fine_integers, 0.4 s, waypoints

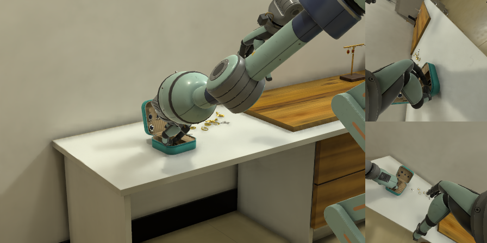R 536 85 655, 0 0 -100, 100 0 0, 96, tips 15 -12 123, 21 106 124, 4 106 125, -13 107 122. L 666 266 454, 49 11 -86, -31 95 -6, 0, tips 18 -36 107, 20 -53 108, 6 -44 68, -10 -41 60. Camera -653 1121 1046, 78 -53 -32, -56 -83 0
53626,8510,65462,-22216,-22193,5,9600,1493,-1193,12310,2112,10562,12425,394,10616,12531,-1256,10666,12164,66605,26556,45375,-4274,25799,337,0,1785,-3552,10653,1975,-5315,10761,632,-4372,6808,-1040,-4115,6024

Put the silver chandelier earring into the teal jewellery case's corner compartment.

53625,8511,65460,-22221,-22199,-2,9600,1493,-1192,12310,2112,10562,12425,393,10616,12531,-1256,10666,12164,66611,26537,45399,-4273,25798,339,214,1700,-3462,10648,1866,-5895,10757,631,-4367,7271,-1039,-3999,6488
